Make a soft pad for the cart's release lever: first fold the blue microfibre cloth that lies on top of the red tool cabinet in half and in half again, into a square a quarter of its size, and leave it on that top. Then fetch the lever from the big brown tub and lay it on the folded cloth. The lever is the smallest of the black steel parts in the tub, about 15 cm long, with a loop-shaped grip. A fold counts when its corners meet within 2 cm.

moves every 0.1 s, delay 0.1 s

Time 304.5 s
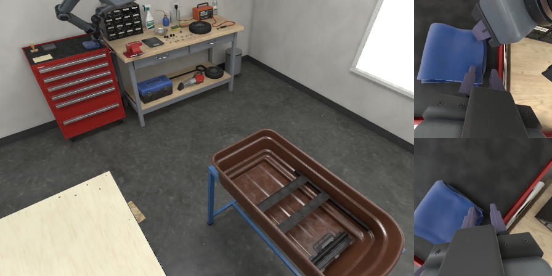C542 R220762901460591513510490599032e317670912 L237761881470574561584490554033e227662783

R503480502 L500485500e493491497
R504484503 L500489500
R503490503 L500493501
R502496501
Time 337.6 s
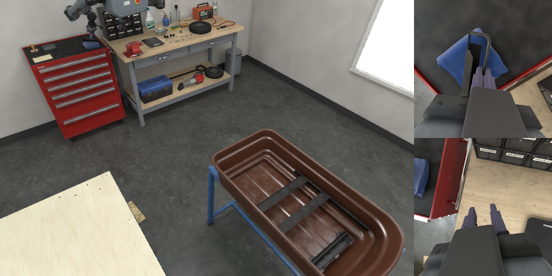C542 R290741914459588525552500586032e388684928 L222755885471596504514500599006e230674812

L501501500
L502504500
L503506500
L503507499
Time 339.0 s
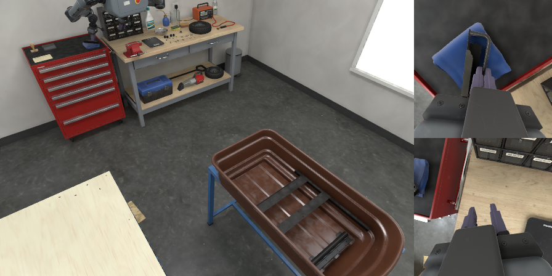C542 R290741914459588525552500586032e388684928 L223760885471596504514500599006e231675812

L500505500
L500505500
L500505500
L501505500
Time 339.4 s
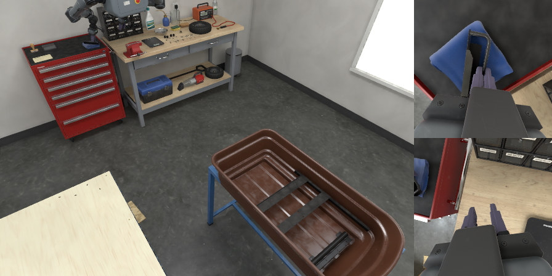C542 R290741914459588525552500586032e388684928 L223762885471596504514500599006e232676812

L501506500
L500506500
L500498499
hold
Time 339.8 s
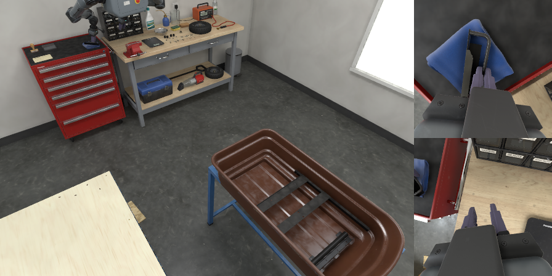C542 R290740914459588525552500586032e388684928 L223764886471596504514500599006e233677812

hold
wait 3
L501500500500500500514
hold
hold
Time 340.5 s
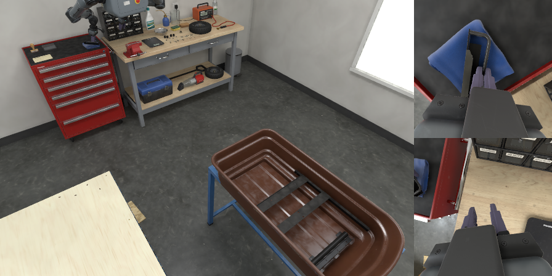C542 R290741914459588525552500586032e388684928 L223763885471596504514500599006e232677812

L500500500
hold
hold
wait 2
L500495500
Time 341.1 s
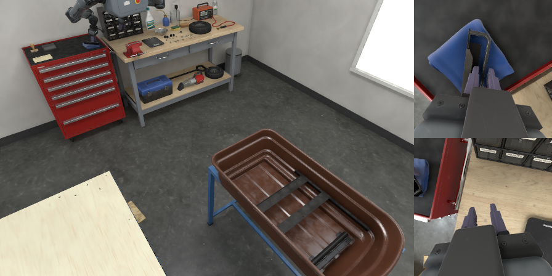C542 R290741914459588525552500586032e388684928 L223763885471596504514500599020e232677812

L500489500
L499481500
L500475499500501500503
L501475496500504501500
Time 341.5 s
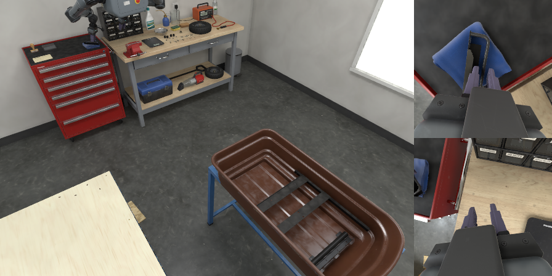C542 R290741914459588525552500586032e388684928 L223758885471596504514500599020e231675811

L503478494501507502508
L506483490502511503500e486493485
L507487487502515504513e483489481
L508488485502516504500e482487479
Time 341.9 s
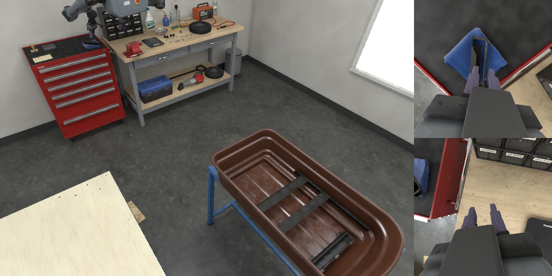C542 R290741914459588525552500586032e388684928 L225748883469594510525498597027e226673807

L509488485502516503505e483486480
L510489485502516503500e486489479
L510488485502516504505
L510489485502517504500
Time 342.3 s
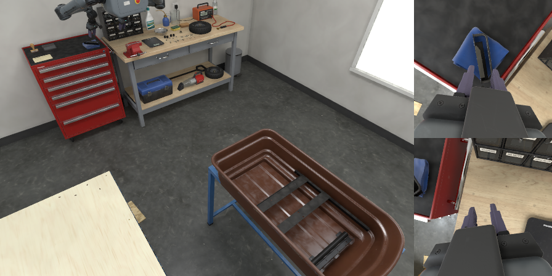C542 R290741914459588525552500586032e388684928 L229743876467592521548498587038e219667797

L510489486502516503505
L509489485502516503500
L509489486502515504500
L507492490502511503500
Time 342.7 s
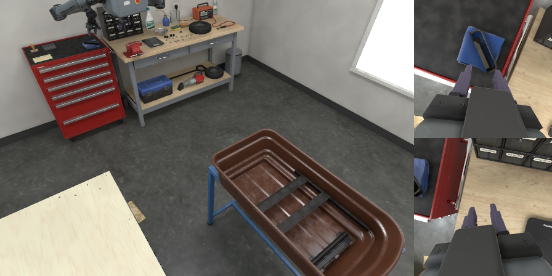C542 R290741914459588525552500586032e389684928 L234737870468589532569499572048e215665786

L505495494501507501500
L502498497500504501500
L500499499500501500503
hold
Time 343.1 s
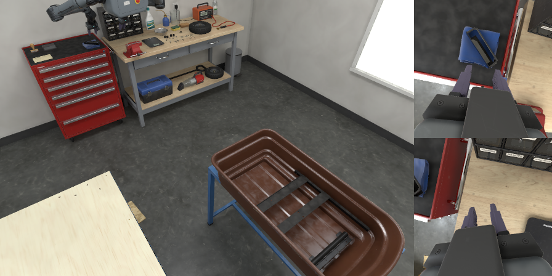C542 R290741914459588525552500586032e389684928 L236735866470588537578500563048e214664780

L500500500500500500500
hold
hold
hold
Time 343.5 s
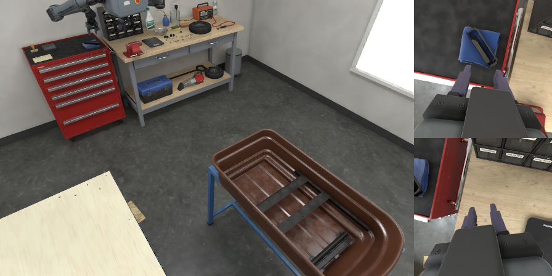C542 R290741914459588525552500586032e388684928 L236735866470588537578500563051e214664780

hold
hold
hold
hold
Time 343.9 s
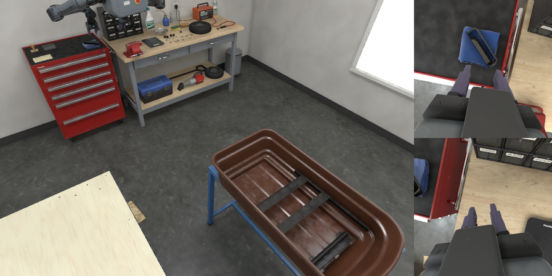C542 R290741914459588525552500586032e388684928 L236735866470588537578500563051e214664780

hold
hold
hold
hold
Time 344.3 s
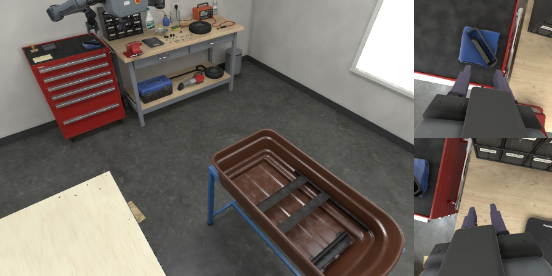C542 R290741914459588525552500586032e388684928 L236735866470588537578500563051e214664780

done
